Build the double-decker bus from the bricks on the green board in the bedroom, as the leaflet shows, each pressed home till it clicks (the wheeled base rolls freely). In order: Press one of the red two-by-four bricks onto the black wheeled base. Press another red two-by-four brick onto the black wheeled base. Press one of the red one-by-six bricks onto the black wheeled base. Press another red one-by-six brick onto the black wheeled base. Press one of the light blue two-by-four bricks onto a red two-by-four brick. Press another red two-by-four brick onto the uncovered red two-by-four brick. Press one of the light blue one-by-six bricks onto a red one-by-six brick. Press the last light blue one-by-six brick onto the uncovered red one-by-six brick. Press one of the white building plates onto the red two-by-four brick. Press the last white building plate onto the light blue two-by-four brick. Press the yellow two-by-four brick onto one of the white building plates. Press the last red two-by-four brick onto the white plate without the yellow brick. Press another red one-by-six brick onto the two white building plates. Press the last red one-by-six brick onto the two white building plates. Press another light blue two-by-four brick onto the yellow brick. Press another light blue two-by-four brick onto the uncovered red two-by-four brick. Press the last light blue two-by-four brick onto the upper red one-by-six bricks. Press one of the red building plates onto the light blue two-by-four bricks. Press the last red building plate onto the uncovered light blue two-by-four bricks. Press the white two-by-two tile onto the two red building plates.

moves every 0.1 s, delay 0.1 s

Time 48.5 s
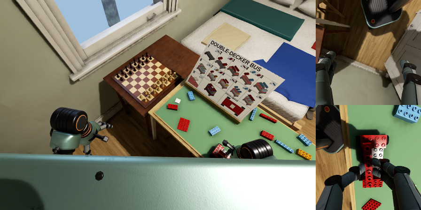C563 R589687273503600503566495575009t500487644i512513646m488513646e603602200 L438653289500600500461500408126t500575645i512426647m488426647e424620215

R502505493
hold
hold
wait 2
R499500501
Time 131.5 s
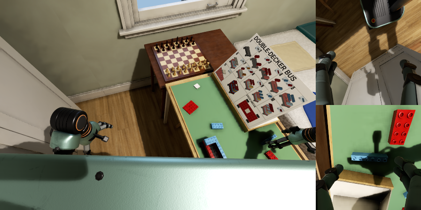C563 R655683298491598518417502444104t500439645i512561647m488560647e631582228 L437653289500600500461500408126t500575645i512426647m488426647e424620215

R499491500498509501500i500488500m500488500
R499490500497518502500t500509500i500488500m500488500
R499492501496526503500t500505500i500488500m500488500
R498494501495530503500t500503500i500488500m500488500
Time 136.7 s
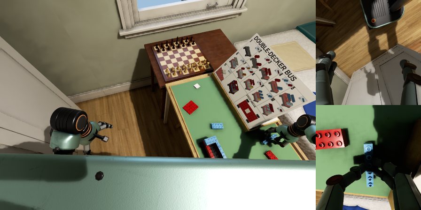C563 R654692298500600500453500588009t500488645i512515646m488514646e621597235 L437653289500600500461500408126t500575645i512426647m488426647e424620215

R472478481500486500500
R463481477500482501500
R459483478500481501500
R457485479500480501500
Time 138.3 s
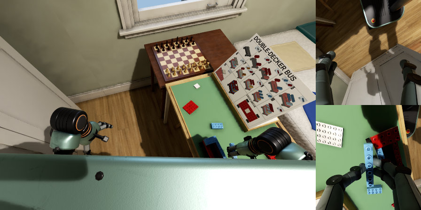C563 R585670277497600499400497496009t500488645i512515646m488514646e618591208 L437653289500600500461500408126t500575645i512426647m488426647e424620215

R458492501500482501500
R462496503500484501500
R468501504500487500500
R479507503500491500500
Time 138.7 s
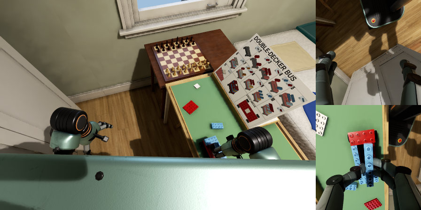C563 R570668278496600499404496473009t500488645i512515646m488514646e589611201 L438653289500600500461500408126t500575645i512426647m488426647e424620215

R489512501
R498511500
R501506499
hold
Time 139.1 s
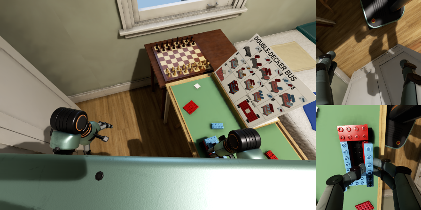C563 R567672278496600499405496470009t500488645i512515646m488514646e580614200 L438653289500600500461500408126t500575645i512426647m488426647e424620215

hold
hold
hold
hold
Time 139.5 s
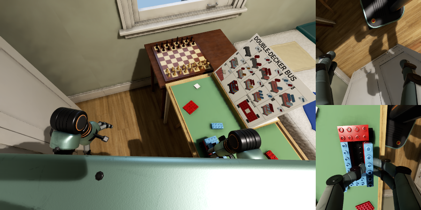C563 R567672278496600499405496470009t500488645i512515646m488514646e580614200 L438653289500600500461500408126t500575645i512426647m488426647e424620215

R501500500
hold
hold
Rt500527485i500475488m500475488
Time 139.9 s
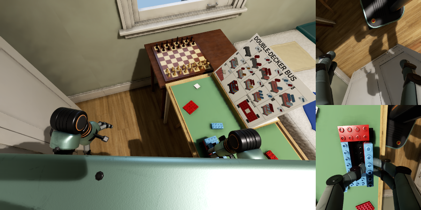C563 R568673278496600499405496470009t500488645i512514646m488514646e580614200 L438653289500600500461500408126t500575645i512426647m488426647e424620215

hold
R500501500501500500500
R503504500503500503500
R504506499503500504500
R503506499502500503500
R501505499
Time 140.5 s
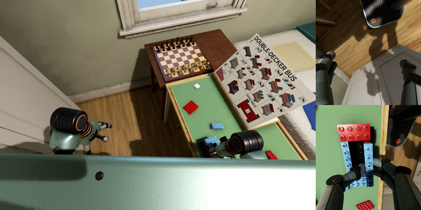C563 R569674278493600502405493470009t500488645i512514646m488514646e587611199 L438653289500600500461500408126t500575645i512426647m488426647e424620215

R499504499
R499503499
R500502499
R501501498
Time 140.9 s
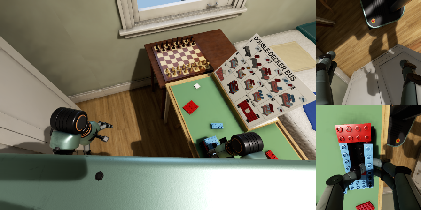C563 R569676278492600502405493470009t500488645i512514646m488514646e586611199 L438653289500600500461500408126t500575645i512426647m488426647e424620215

R501502497498500500500
R500504498497500499500
R500505500497500499500
R499505500497500499500
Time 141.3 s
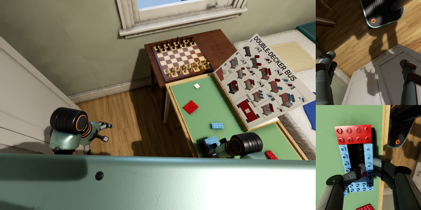C563 R569678277493600500405493470009t500488645i512514646m488514646e584612200 L437653289500600500461500408126t500575645i512426647m488426647e424620215

R500504499
R500502500
hold
hold
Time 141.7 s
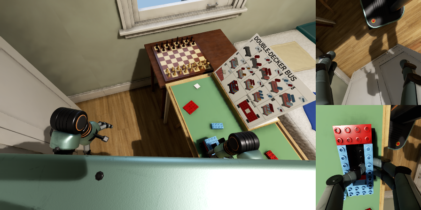C563 R569679277493600497405493470009t500488645i512514646m488514646e583613201 L438653289500600500461500408126t500575645i512426647m488426647e424620215

R500500500
R499501500
R499502500
R500502500
R500503500
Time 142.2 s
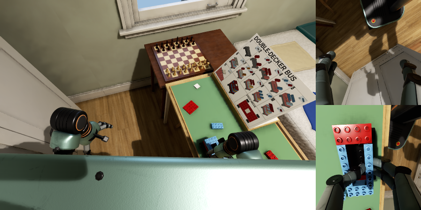C563 R569680277493600497405493470009t500488645i512514646m488514646e582613201 L438653289500600500461500408126t500575645i512426647m488426647e424620215

R500504500
R500506499
R500508499
R500510498
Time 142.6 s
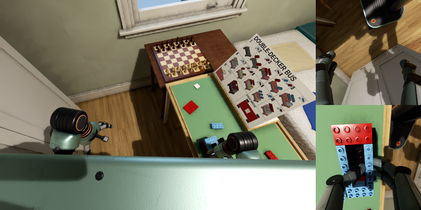C563 R569681278493600498405493470009t500488645i512514646m488514646e582614201 L438653289500600500461500408126t500575645i512426647m488426647e424620215

R501509499
R501509498t500529483i500477489m500476489
R501510498
hold
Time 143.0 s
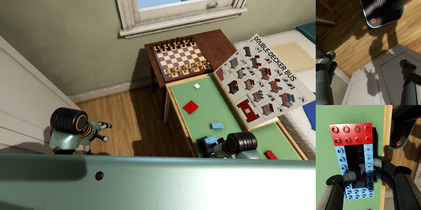C563 R569682278493600498405493470009t500488645i512514646m488514646e582614201 L438653289500600500461500408126t500575645i512426647m488426647e425620215

R501509497
R501507497
R501505497
R501504497
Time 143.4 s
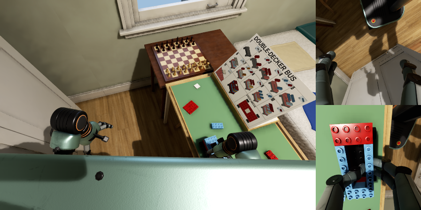C563 R569681278493600498405493470009t500489645i512515646m488514646e582614201 L438653289500600500461500408126t500575645i512426647m488426647e425620215

hold
hold
hold
R500503499t500515493i500488496m500487496
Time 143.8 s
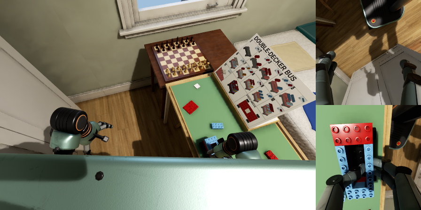C563 R569681278493600498405493470009t500489645i512515646m488515646e582614201 L438653289500600500461500408126t500575645i512426647m488426647e425620215

R500501499t500501500i500499500m500499500
Rt500499500i500501500m500501500
R500500498t500498500i500503500m500503500
R500497498t500497500i500503500m500503500
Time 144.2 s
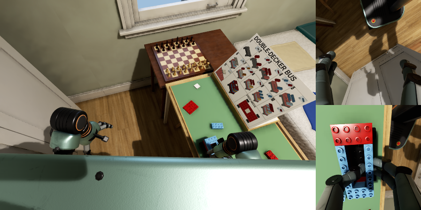C563 R569681278493600498405493470012t500487645i512516646m488516647e582614201 L438653289500600500461500408126t500575645i512426647m488426647e424620215

R500491499t500494500i500505500m500504500
R500485500t500493500i500503500m500503500
R500481500t500495500i500501500m500501500
R500479500
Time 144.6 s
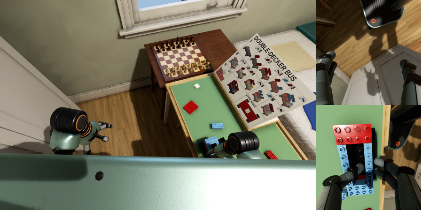C563 R569677277493600498405493470023t500480645i512520646m488520647e584613201 L438653289500600500461500408126t500575645i512426647m488426647e424620215

R500481500
R500489499
R500496499
hold
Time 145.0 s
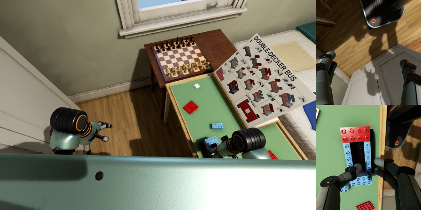C563 R569671277493600498405493470024t500479645i512520646m488520647e587612201 L438653289500600500461500408126t500575645i512426647m488426647e424620215

hold
Rt500497501i500503501m500503501
Rt500484505i500516504m500516504
Rt500466505i500535504m500531503
Rt500457501i500542501m500545500
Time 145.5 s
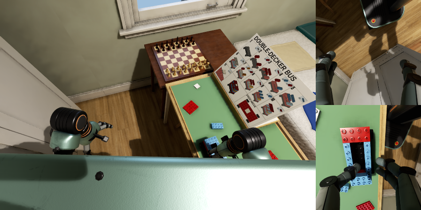C563 R569671277493600497405493470051t500465650i512534650m488533650e587612201 L438653289500600500461500408126t500575645i512426647m488426647e424620215

Rt500462496i500540496m500537497
Rm500527496
Rt500486496m500514497
hold
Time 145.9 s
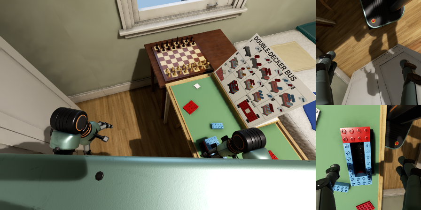C563 R569671277493600497405493470124t500429647i512571647m488570648e587612201 L438653289500600500461500408126t500575645i512426647m488426647e424620215

Ri500502500
Rt500499500
R501497501500501500500t500510500i500491500m500491500
R504492504499504500500t500513500i500488500m500488500
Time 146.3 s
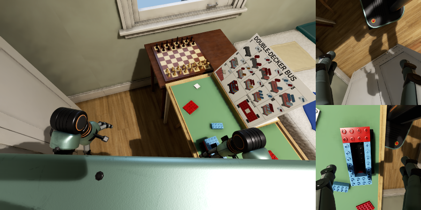C563 R569671277493600497405493470126t500424645i512574647m488574647e587612201 L438653289500600500461500408126t500575645i512426647m488426647e424620215

R510491510499510499500i500489500
R518494516499517499500t500509499i500490499m500490499
R524499520499522498500t500507500i500489500m500490500
R526501523500525498500t500507500i500489500m500489500
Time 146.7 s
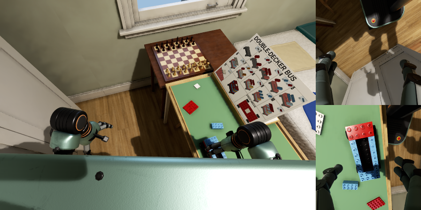C563 R574668282494600497401494487103t500439645i512559647m488560647e596610206 L438653289500600500461500408126t500575645i512426647m488426647e424620215

R525504523500525498500t500506500i500488500m500489500
R526506523500526498500t500507500i500488497m500489499
R526507523500526498500t500507500i500488493m500489495
R526508523500525498500t500508500i500487487m500488490
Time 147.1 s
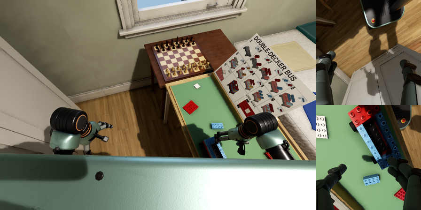C563 R586671293497600498404497527078t500448646i512542644m488545646e607608217 L438653289500600500461500408126t500575645i512426647m488426647e424620215

R526509523500525499500t500508498i500488486m500487485
R525510522500525499500t500509495i500489490m500489488
R525511522500525498500t500509492i500490496m500490493
R525512523500525498500t500510489i500490499m500490498
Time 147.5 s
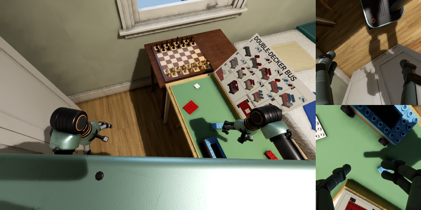C563 R597675302498600499420499560053t500459641i512528631m488530631e609608225 L437653289500600500461500408126t500575645i512426647m488426647e424620215

R523513521501522498500t500511488i500489499m500488499
R520514518501520498500t500510492i500495500m500495500
R516514513501516498500t500508496i500495500m500495500
R510512508501510499500t500506499m500496500
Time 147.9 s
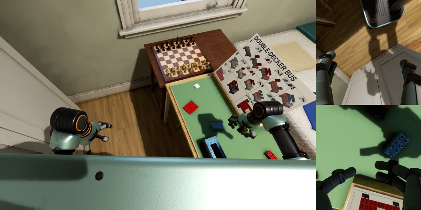C563 R605681310499600499438500579033t500470630i512520631m488521631e607610230 L437653289500600500461500408126t500575645i512426647m488426647e424620215

R504508503t500505500
R501503500500501500500t500508500
hold
hold
